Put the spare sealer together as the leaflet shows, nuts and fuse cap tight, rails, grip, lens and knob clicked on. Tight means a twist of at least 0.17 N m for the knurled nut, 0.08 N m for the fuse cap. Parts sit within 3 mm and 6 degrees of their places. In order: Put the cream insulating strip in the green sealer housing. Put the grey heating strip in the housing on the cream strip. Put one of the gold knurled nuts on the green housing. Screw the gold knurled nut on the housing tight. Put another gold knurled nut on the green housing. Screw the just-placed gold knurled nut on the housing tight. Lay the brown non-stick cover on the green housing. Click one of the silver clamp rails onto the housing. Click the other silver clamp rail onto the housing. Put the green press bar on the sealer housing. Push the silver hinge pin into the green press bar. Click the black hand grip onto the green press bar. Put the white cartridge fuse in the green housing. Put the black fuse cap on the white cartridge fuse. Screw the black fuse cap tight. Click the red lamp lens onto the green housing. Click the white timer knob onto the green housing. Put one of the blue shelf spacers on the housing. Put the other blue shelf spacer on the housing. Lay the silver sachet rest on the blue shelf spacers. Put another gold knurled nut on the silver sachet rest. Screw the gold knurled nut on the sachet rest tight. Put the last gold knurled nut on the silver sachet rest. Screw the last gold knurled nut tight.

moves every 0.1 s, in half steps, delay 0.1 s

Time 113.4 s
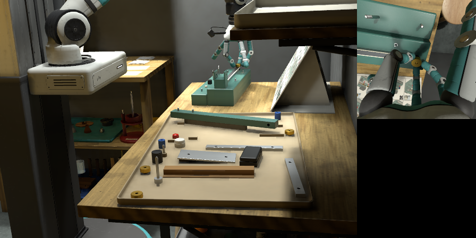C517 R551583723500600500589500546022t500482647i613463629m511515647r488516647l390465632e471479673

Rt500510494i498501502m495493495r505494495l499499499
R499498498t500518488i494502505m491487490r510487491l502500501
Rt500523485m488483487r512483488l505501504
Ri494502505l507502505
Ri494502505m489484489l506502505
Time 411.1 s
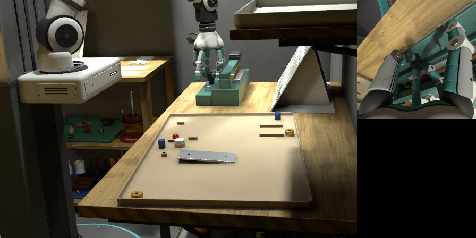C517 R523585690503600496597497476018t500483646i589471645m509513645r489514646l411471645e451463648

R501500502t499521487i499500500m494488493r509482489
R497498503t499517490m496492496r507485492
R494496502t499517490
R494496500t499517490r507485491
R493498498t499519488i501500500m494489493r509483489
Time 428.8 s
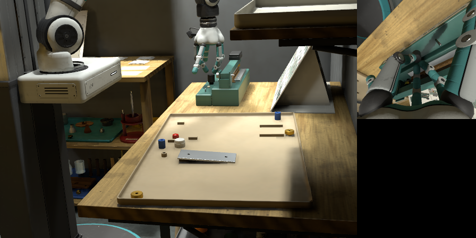C517 R523581689501600500600499498014t500485647i613464629m508511646r491513648l388464630e450461646

R497520499500458500500
R497510499500544500500
R497510497501594502500
R496510500501608502500
R496510500500608500500
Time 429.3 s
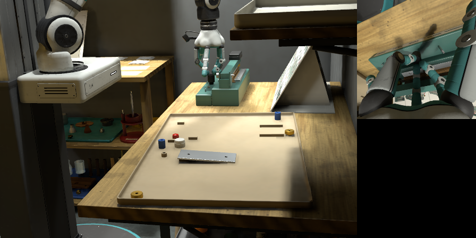C517 R523583689500600500599500486012t500486646i613464629m509511646r492512646l388464630e451462647

R496510500500608500500
R496506500501588502500t500500501m500500501
R497494499501510502500
R497482499500434500500t500499501
R497482499500402500500
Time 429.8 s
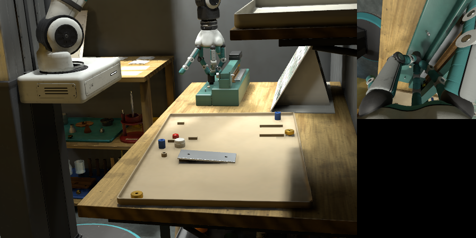C517 R523582689500600500580500440012t500486647i613464629m509512647r492512647l388464630e450461646

R497490497500396500500
R497506499500394500500t500500499m500500499
R497520499500394500500
R497522499500442500500
R497512499500528500500
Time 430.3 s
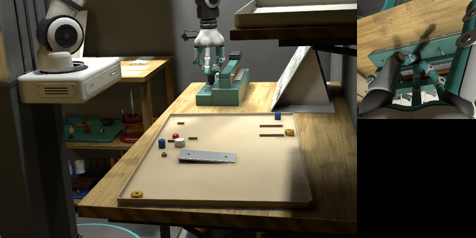C517 R523583689501600500596499529011t500486646i613464629m508511646r492509645l388464630e451462647

R495510498501586502500
R496510500501606502500r499503502
R496510500501608502500t500500501
R496510500501608502500r498504503
R496508500500600500500r498504503
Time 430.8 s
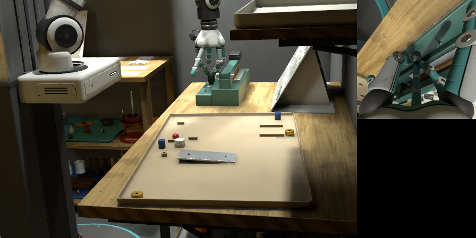C517 R523583689500600500588500452010t500487646i613464629m508511646r493509645l388464630e451462647

R496498500500528500500r498504503
R496486500502446499500r497504503
R497482499502404499500r498504503
R499488498500394500500r500501500
R497494499500418500500r501498499
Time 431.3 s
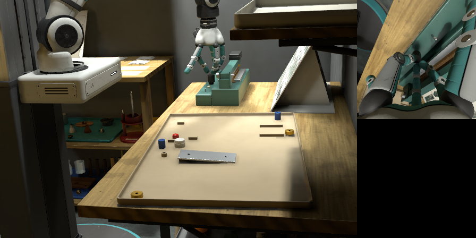C517 R523581689501600500596499471014t500486647i613464629m509512646r490514648l388464630e449461646

R497498499500462500500
R497498499500490500500
hold
hold
R499510498500458500500
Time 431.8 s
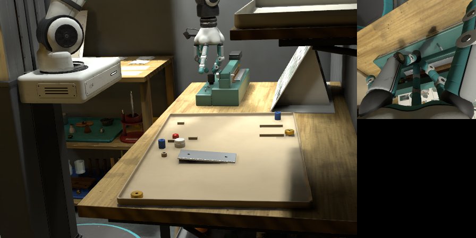C517 R523581689500600500600500498013t500486647i613464629m509512646r491512647l388464630e449461646

R499522498500418500500
R497520499500464500500
R497510499500546500500
R497510499500592500500
R497510499500606500500
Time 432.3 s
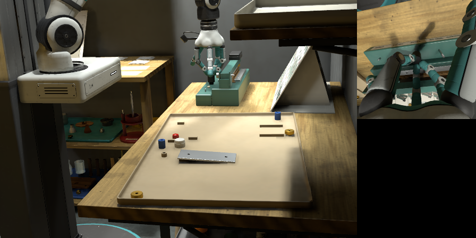C517 R523583689500600500599500515012t500486647i613464629m509512646r492511647l388464630e451462647

R497510499500608500500m499500500
R497510499501608502500
R497506499502588499500t500499500
R497494499500512500500
R497482499500436500500
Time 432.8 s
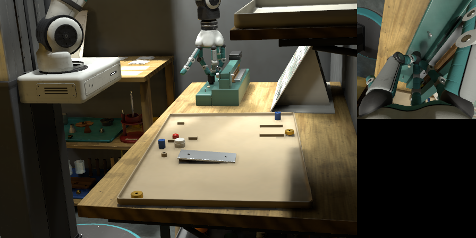C517 R523583689500600500571500429012t500486647i613464629m508512647r492512647l388464630e451462647

R497482499500402500500
R497490497500394500500
R497506499500394500500t500501500
R497520499500394500500
R497522499500442500500
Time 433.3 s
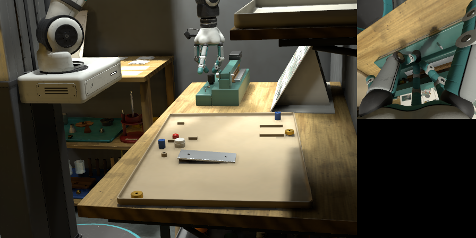C517 R523582689500600500599500514012t500486647i613464629m508512647r492511647l388464630e450462647

R497512499500528500500
R497510499501586502500
R497510499501604502500
R497510499500608500500
R496510500500610500500
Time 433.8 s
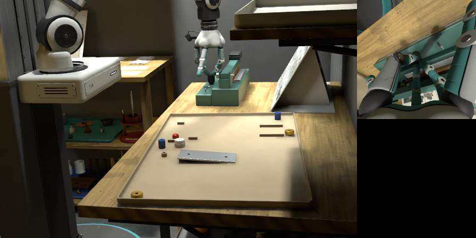C517 R523583689500600500596500471012t500486647i613464629m508511646r491511647l388464630e451462647

R496508500500600500500r501501500
R497498499500528500500
R497484499500444500500r501500500
R497480499502404499500t500499500m500499500
R497486497503396501500
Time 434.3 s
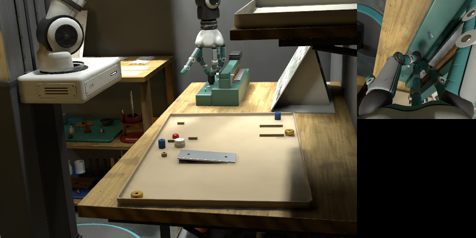C517 R523581689500600499588499453012t500486647i613464629m508512646r492512647l388464630e450461646

R497502497500394500500
R499518498500394500500
R498524501500428500500r499500500
R498514501500510500500
R495512498498578501500m501502501
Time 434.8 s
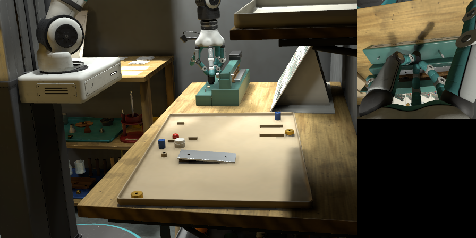C517 R523583689501600500596499529010t500485647i613464629m507510645r492509645l388464630e451462647

R495510498499604503500t500501500
R495510498501608502500m501503502r500503502
R495510498500608500500m501503502
R495510498500606500500m501504502
R495502498501546502500m501504502r499503502
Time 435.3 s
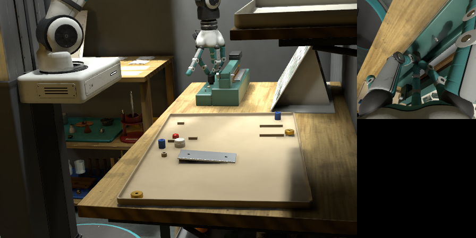C517 R523583689501600499579499439010t500486647i613464629m508510646r492510646l388464630e451462647

R495488498501460502500
R497482499500408500500m501503502r498503502
R497486499500396500500m500500501r500500501
R497498499500394500500m500499499r500499499
R499514498500394500500m499498499
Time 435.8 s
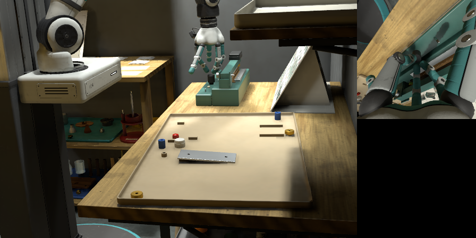C517 R523581689500600500597500476014t500487647i613464629m509513648r491513648l388464630e450461646

R499524498500414500500
R497516499500492500500
R497510499500568500500
R497510499501602502500t500499500
R497510499501608502500
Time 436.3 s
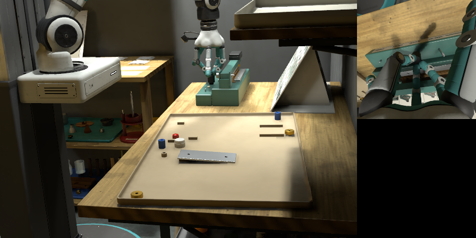C517 R523583689500600500600500498012t500486646i613464629m508512647r491512646l388464630e451462647

R497510499500608500500m501499500
R495508498500608500500r501500501
R496502500
R496488500500476500500r501499501
R497480499500416500500t500500501
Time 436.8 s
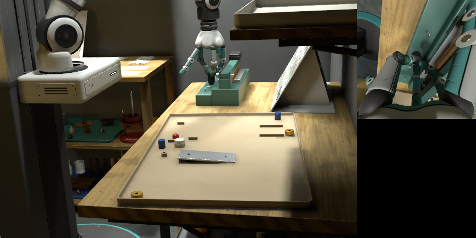C517 R523583689500600500573500432013t500486646i613464629m509511647r492512647l388464630e450462647

R497484499500396500500r500499500
R497496499500394500500
R497512499500394500500m499500500
R499522498500404500500r500500499
R499518498500476500500
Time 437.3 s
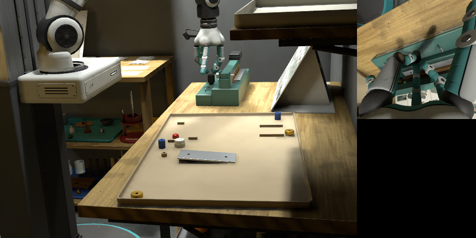C517 R523583689500600500598500522011t500486647i613464629m509511647r492510647l388464630e451462647

R495512498500558500500
R496510500500598500500r499503502
R496510500501606502500
R496510500501608502500t500499500r498503502
R496510500500610500500
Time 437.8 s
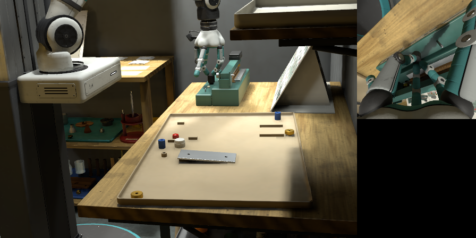C517 R523583689501600500596499473010t500487647i613464629m508511647r493510645l388464630e451462647

R496506500500576500500r498504503
R497492499501492502500
R497482499501424502500
R497484499502398499500
R497490499502400499500r500499499
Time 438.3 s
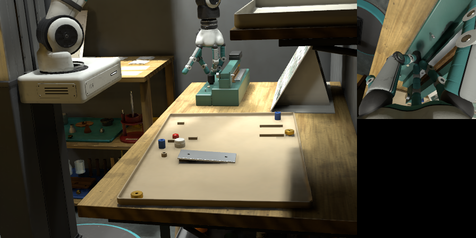C517 R523581689500600500591500460013t500486647i613464629m508511647r491513648l388464630e450461646

R497496499500436500500r501498499
R499498498500476500500
hold
hold
R497510499500456500500
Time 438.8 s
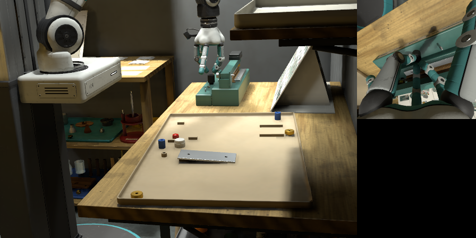C517 R523581689500600500600500498012t500486647i613464629m508511647r492512647l388464630e450461646

R497524499500416500500
R497520499500468500500
R496510500500552500500
R496510500500596500500t500501500
R496510500500606500500m500501500
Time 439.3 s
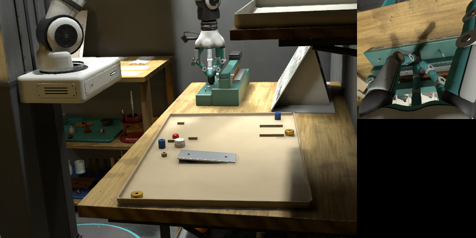C517 R523583689500600500599500513012t500486647i613464629m508511646r492511647l388464630e451462647

R496510500500608500500
R496510500501610502500
R497506499501582502500
R497492499500502500500
R497482499500430500500
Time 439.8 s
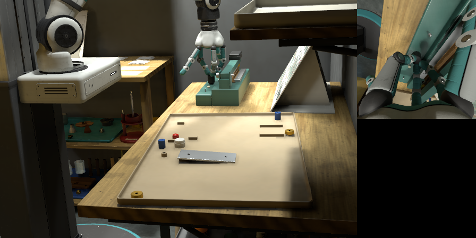C517 R523583689500600500571500429012t500486647i613464629m508512646r492512647l388464630e451462647

R497482499502400499500
R497492499500394500500
R497508499500394500500
R497522499500394500500
R499520498500450500500
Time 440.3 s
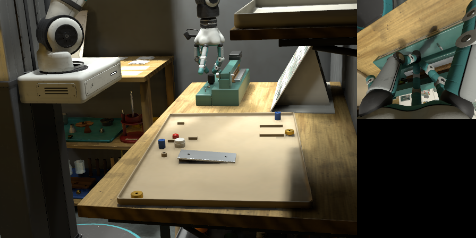C517 R523583689500600500599500516012t500486647i613464629m508512646r492511647l388464630e451462647

R496512500500536500500
R495510498501590502500
R496510500501606502500r499503501
R496510500501608502500t500499500r499503502
R496510500500608500500
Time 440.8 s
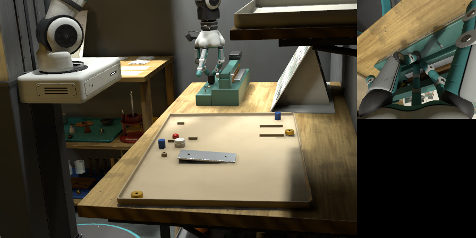C517 R523583689500600500595499469011t500487646i613464629m508512646r492510645l388464630e451462647

R496508500500594500500r499503502
R496496501503520501500r498503503
R496484501503440501500
R497482499500404500500r498502502
R497488497500396500500r500499499
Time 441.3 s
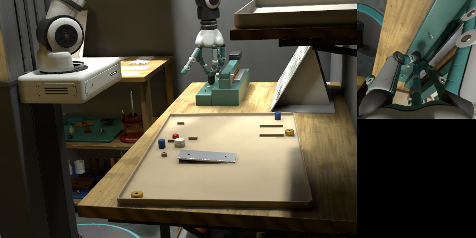C517 R523582690500600500589500454014t500486646i613464629m508512646r491513648l388464630e450461646

R497504499500394500500r501498499
R499520498500394500500r501498499
R499522498500434500500
R497512499500518500500
R495508498500582500500t500501500m500499500
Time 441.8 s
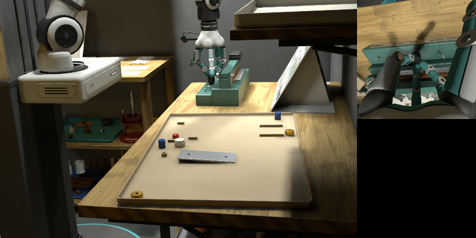C517 R523584689500600500596500528013t500485646i613464629m508512646r492511646l388464630e451462647

R496508500500604500500
R496508500500608500500
R496508500501610502500
R497508499503604501500
R497498499500536500500r498498500
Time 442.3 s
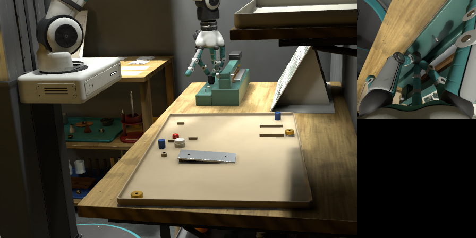C517 R523584689500600500578500437012t500487646i613464629m509511647r494513647l388464630e451462647

R496484500500452500500t500499501r497497500
R496480500500406500500m499500500r497497500
R497486497500396500500r499499500
R497502499500394500500r501500500
R499516498500394500500
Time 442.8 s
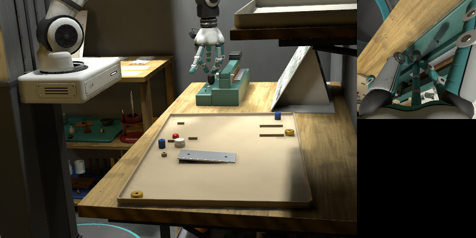C517 R523581689500600500599500488012t500486647i613464629m508511647r491511647l388464630e450461646

R499522498500420500500
R497514499500502500500
R497510499500574500500
R497510499500602500500m500501500
R497510499500608500500
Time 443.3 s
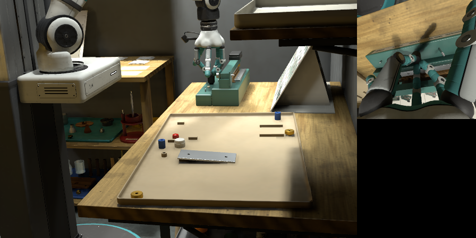C517 R523583689500600500600500496011t500487646i613464629m509510647r494513647l388464630e451462647

R496510500500610500500r497498500
R497510499502608499500t500498500
R497500499502552499500t500497501m498502501
R497488499501468502500m498502500r496496499
R496480500500414500500r496496499
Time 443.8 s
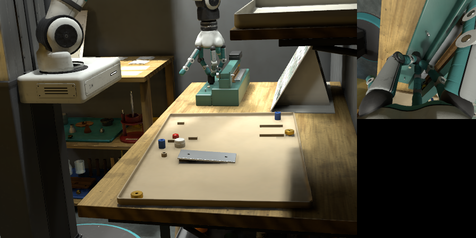C517 R523583689501600500571500430013t500487646i613464629m509511647r494513647l388464630e451462647

R497484499500396500500t500501500m500499500
R497496497500394500500r501500500
R499514498500394500500r502502501
R499524498500410500500
R497516499500484500500
